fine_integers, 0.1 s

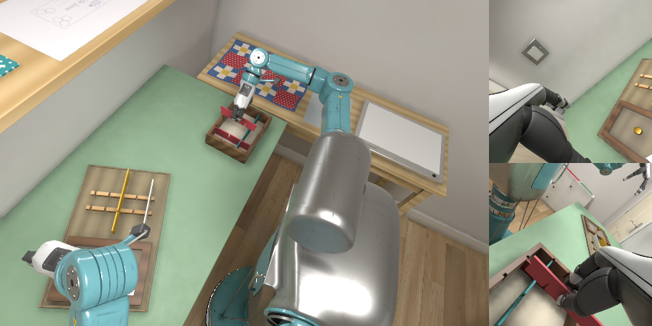R 400 -456 926, 1 4 -100, 11 99 5, 0, tips 15 39 124, 21 54 125, 4 53 126. L 504 260 1157, 0 0 -100, -100 0 0, 96, tips 15 12 123, 21 -106 124, 4 -106 125. Base. Camera 273 341 1779, 4 -58 -81, -92 -33 19
40037,-45616,92646,1735,31301,705,0,1539,3910,12436,2071,5385,12528,434,5306,12600,50424,25986,115654,22210,-22213,8,9600,1520,1197,12310,2119,-10566,12424,412,-10619,12530,0,0,0

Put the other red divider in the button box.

38825,-46749,91646,1746,31350,651,36,1608,4919,12082,2031,4774,12306,456,4859,12396,50431,25990,115649,22214,-22214,0,9600,1520,1197,12310,2119,-10566,12424,412,-10619,12530,-2,-24,0
